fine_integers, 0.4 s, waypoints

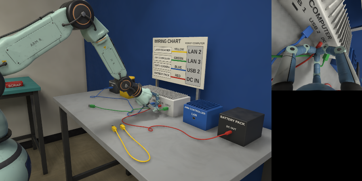R 698 37 42, 79 -6 -61, 23 -89 39, 1, tips 0 -10 133, 5 3 130, -8 5 133. Base. Camera 18 -729 381, 56 79 -24, 82 -58 0
69831,3660,4153,25463,5698,12176,94,0,-999,13319,465,263,13043,-850,541,13306,0,0,0

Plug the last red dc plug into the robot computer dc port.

69764,3576,4251,25466,5699,12170,2380,0,-2079,13335,1678,962,13249,-1838,1044,13226,-10,16,0
